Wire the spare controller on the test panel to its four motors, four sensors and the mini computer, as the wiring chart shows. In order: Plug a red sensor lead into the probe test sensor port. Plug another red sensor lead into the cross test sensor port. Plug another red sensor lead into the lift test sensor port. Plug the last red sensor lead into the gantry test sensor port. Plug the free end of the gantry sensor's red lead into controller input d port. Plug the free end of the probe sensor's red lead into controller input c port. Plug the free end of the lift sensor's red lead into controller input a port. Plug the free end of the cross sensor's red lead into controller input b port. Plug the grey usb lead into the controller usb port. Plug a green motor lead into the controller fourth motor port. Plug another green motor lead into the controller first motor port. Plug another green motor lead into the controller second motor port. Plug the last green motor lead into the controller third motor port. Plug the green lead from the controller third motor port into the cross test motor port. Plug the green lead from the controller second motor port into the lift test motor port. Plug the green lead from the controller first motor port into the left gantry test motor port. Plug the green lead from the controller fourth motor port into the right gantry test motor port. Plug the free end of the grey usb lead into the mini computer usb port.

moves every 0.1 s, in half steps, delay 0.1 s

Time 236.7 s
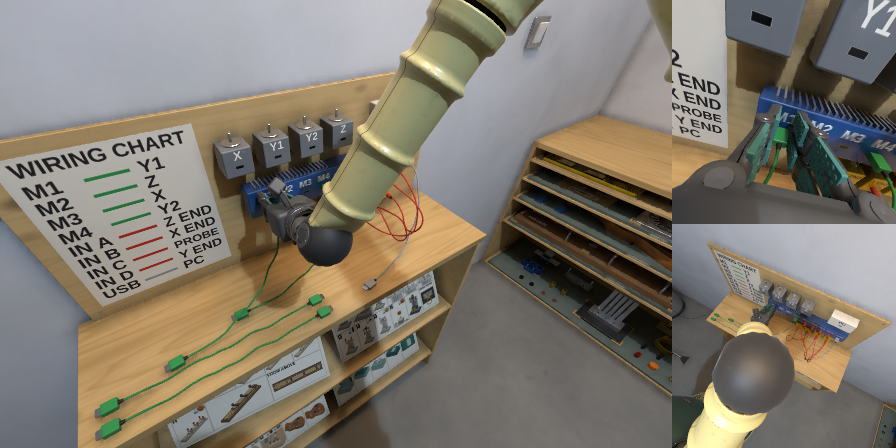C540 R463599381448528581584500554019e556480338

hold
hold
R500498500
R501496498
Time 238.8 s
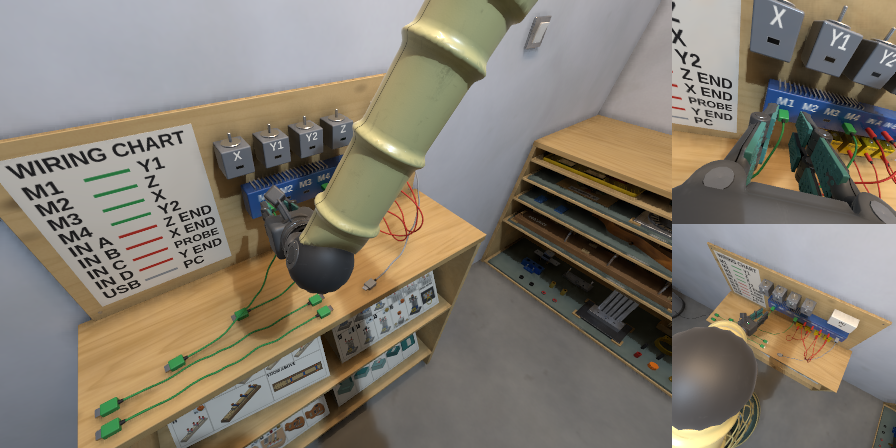C540 R470595361468536588594499535026e548470323

R512510484494534499500
R510514487494534499500
R509520489493534500500
R509524489495534501500
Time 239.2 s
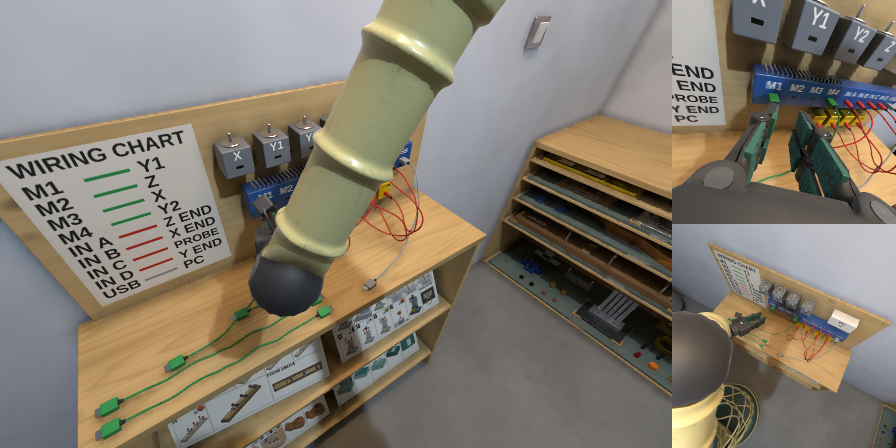C540 R472597359488540591599500513026e540473321

R510528492494534499500
R507528492494532499500
R507530492494532499500
R507530492494532499500
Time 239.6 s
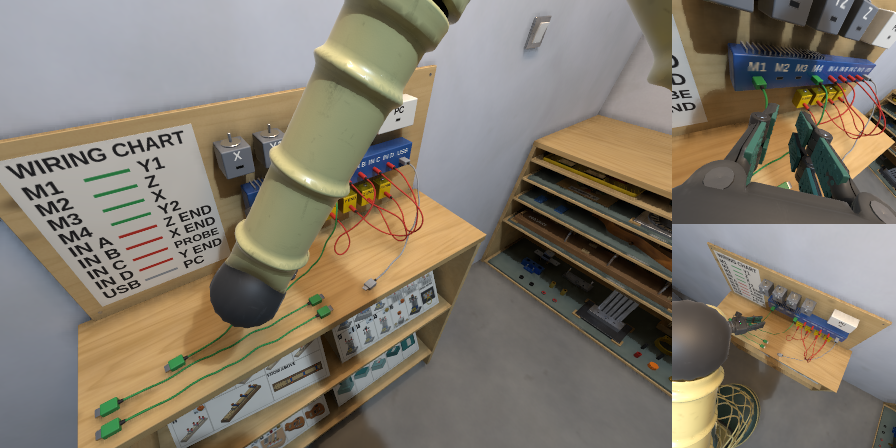C540 R475604357513544589599500485026e532479323

R506530490496532500500e465530505
R508532486496532500500e465532505
R511530486498532499500
R513528487502532497500
